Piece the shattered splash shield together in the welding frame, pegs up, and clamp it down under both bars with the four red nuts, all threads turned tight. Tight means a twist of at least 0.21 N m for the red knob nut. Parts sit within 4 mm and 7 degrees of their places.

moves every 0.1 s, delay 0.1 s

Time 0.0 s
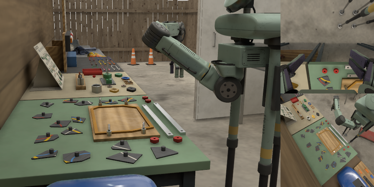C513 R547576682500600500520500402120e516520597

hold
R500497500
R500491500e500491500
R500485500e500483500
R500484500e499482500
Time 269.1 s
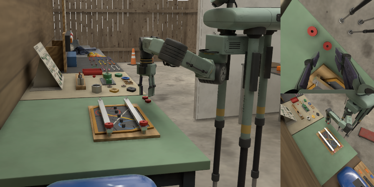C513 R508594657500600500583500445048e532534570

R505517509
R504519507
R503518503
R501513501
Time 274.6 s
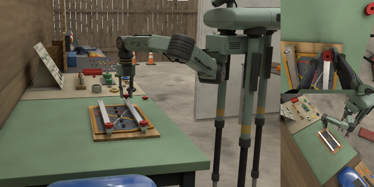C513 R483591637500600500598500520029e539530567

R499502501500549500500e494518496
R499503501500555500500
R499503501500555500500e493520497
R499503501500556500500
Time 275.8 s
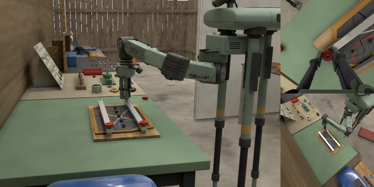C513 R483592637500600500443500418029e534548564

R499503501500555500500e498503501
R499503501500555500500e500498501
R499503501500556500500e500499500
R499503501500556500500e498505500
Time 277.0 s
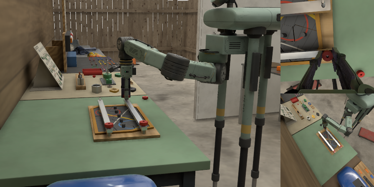C513 R483592637500600500498500600029e534547564

R499503501500552500500e496512500
R499503501500533500500
hold
R499503501500502500500
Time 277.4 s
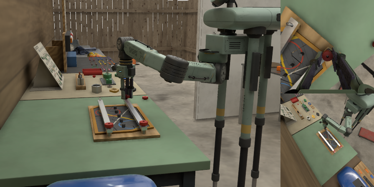C513 R483592637500600500563500577029e533549564

hold
R500500500
hold
hold
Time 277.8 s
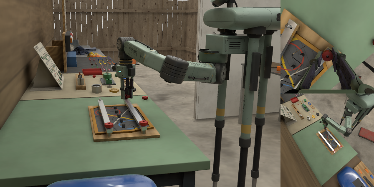C513 R483592637500600500565500576029e533550564

hold
R500501501500488500515
R500502501500475500511
R500502501500461500500e503487501
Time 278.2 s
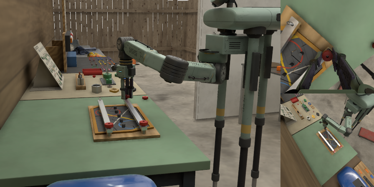C513 R483592637500600500555500583032e533549564

R500500500500450500500
R500499500500445500500e505483501
R500500500500444500500
R500500499500443500500e506481502
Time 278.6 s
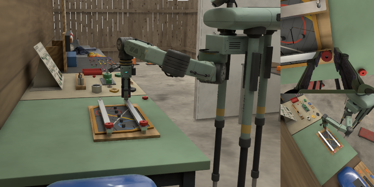C513 R483593637500600500483500599040e535544565

R501499500500445500500
R500499500500444500500e507480502
R500500500501445500500
R500500500500445500500e502497500
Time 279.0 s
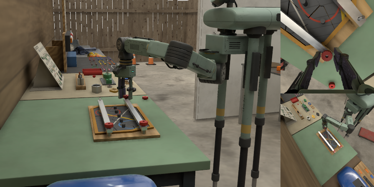C513 R483592637500600500415500552040e537535566

R500500500500445500500e499502500
R500500500500445500500e499504499
R500500500500445500500
R500500501500445500500e499502500
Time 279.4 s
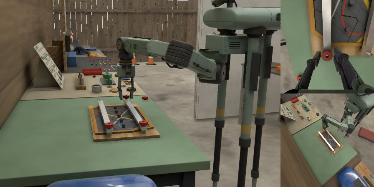C513 R483592637500600500404500472040e538535566

R500499500500445500500
R500500500500446500500e500501499
R500500500500444500500
R500500501500444500500e500499500
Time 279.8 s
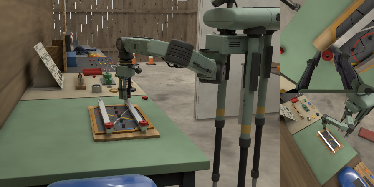C513 R483592638500600500457500410040e538534566

R500500500500445500500e499503500
R500500500500444500500
R500500500500444500500e500500500
R500499500500444500500e500501499
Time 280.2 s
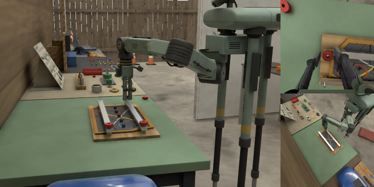C513 R483592638500600500539500408040e538533566

R500500500500444500500e498505499
R500500499500445500500
R500500500500446500500e501498500
R500500500500445500500e500499501
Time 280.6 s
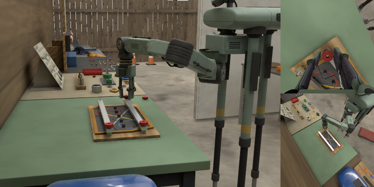C513 R483592637500600500595500468040e538534566

R499500500500448500500
R500500499500468500500
R500499500
hold
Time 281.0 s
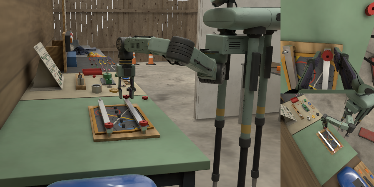C513 R483592637500600500596500527040e538532566

R500500500500500500500
hold
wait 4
R500501501
hold
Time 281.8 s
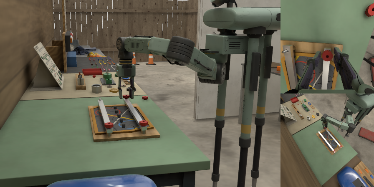C513 R483592637500600500596500527040e539532566

R500501500
hold
hold
R500500500500512500482
R500500500500525500500
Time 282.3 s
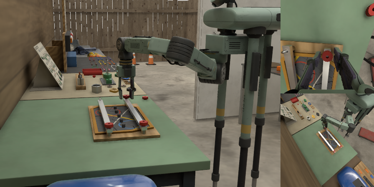C513 R483592638500600500597500525040e538532566

R500500500500539500500
R500500500500550500500e495516497
R500500500500554500500
R500500500500556500500
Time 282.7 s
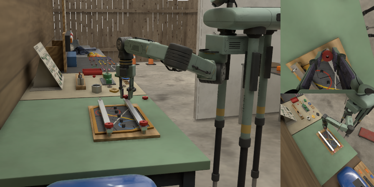C513 R483592638500600500592500462029e537538565

R499500500500555500500e494517499
R499500500500555500490
R499500500500555500500e495514500
R499500500500556500500e500499500
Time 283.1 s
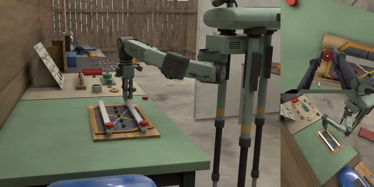C513 R483592637500600500533500406028e534546564

R499500500500555500500e501496500
R499500501500556500500e498505500
R499500501500555500500e501499499
R499500501500555500500e501496500
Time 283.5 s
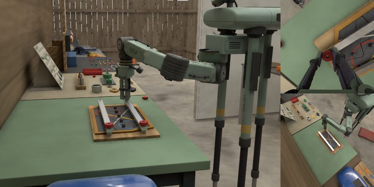C513 R483592637500600500452500413028e533548564

R498501501500555500500e499502500
R498501501501556500500e501497500
R499501502501556500500e500500500
R499501502500555500500e498505500
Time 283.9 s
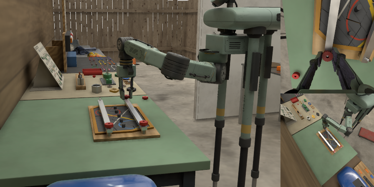C513 R483592637500600499402500478028e534546564

R499501502501555500500e500498501
R499501502501556500500e500500500
R499501502500556500500e499502500
R499501502500556500500e500497501
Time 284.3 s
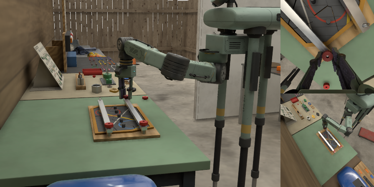C513 R483592637500600499418500557028e534547564

R500501502500556499500e498502501
R500501502500556499500e499499501
R500501502500556499500e500496501
R500501502500555499500e498504500
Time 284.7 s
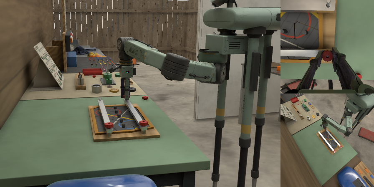C513 R483592637499600500490500599028e534547564

R500501502500555499500
R500501502500552500500e495513501
R500501501500531500500
R500500501500511500500
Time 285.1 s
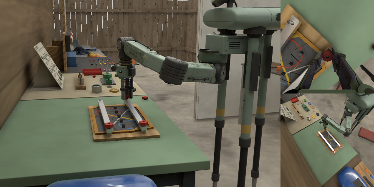C513 R483593637500600500562500579028e533551564

R500500501500502500500
hold
R500500501500498500514
R500500501500488500511
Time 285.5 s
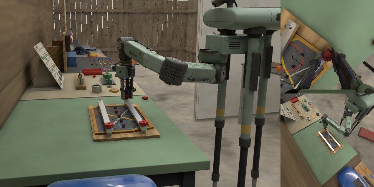C513 R483593637500600500565500576028e532551564

R501500501500475500500
R501500500500461500500e504487500
R500500500500451500500
R500500499500445500500e505485500
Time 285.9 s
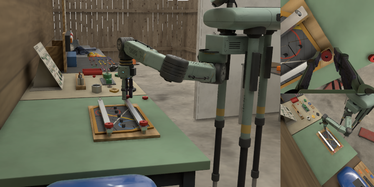C513 R483593638500600500524500597040e533549564

R500500499500445500500e506483500
R500500500500444500500
R500500500500444500500e505483502
R500500500500444500500e507480502
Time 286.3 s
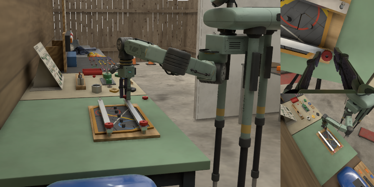C513 R483593638500600500445500584039e535542565

R500500500500444500500e507479503
R500500500500445500500e504489501
R500500500500444500500e501498500
R500500500501445501500
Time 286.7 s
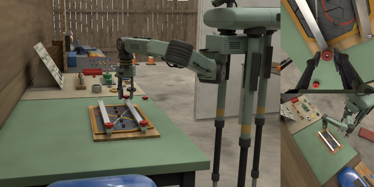C513 R483593637500600499401500513039e537534566

R500500500500445501500e500502499
R500500500500444500500
R500500501500445500500e499501500
R500500500500445500500
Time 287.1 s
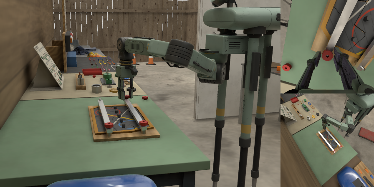C513 R483593638500600500424500435039e538534566

R500500500500444500500e499505498
R500500499500445500500
R500500500501444500500e500502500
R500500500500444500500e500501500
